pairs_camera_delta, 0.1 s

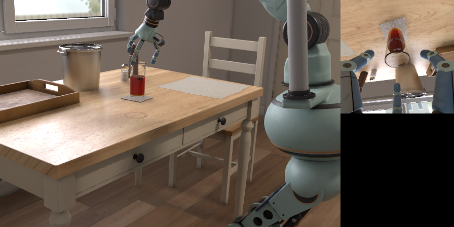R -130 -232 1829, -34 82 47, -92 -18 -35, 113, tips 0 -64 147, 56 32 147, -56 32 147. Camera 478, 4 -96 -28

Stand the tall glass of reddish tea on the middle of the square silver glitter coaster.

position x=+8 y=-46 z=-18 rotation rx=-0.1 ry=+0.0 rz=-0.1 grip=+11 thumb thumb_x=+0 thumb_y=-10 thumb_z=+0 index index_x=+7 index_y=+4 index_z=+0 middle middle_x=-7 middle_y=+4 middle_z=+0
